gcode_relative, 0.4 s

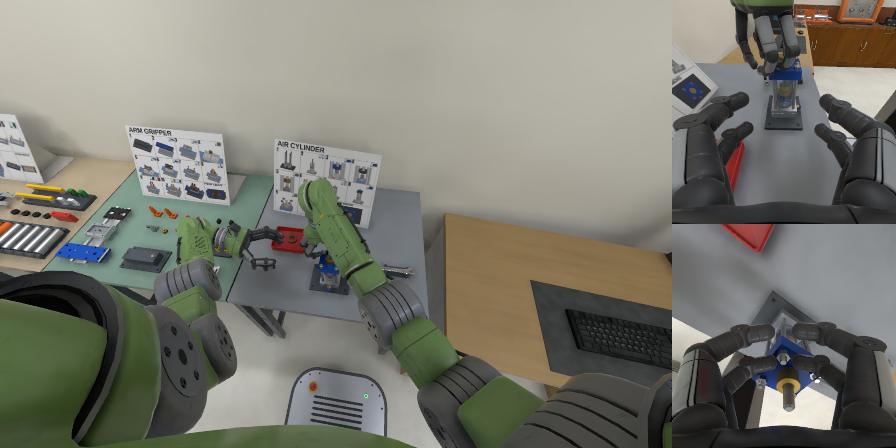R 497 115 147, 0 0 -100, 60 -80 0, 15, tips 18 -15 131, 18 15 131, -18 16 131, -18 -16 131. L 461 259 160, 0 -97 -26, -100 0 0, 72, tips 18 44 147, 18 -44 147, -18 -43 147, -18 44 146. Base. Camera 107 13 843, 58 8 -81, 14 -99 0

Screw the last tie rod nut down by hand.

T1 G91 G1 X-5.5 Y4.4 Z0.6 A-0.3 B0.0 C22.7 S14.5
T2 G91 G1 X0.0 Y0.0 Z0.0 A0.0 B0.0 C0.0 S71.9
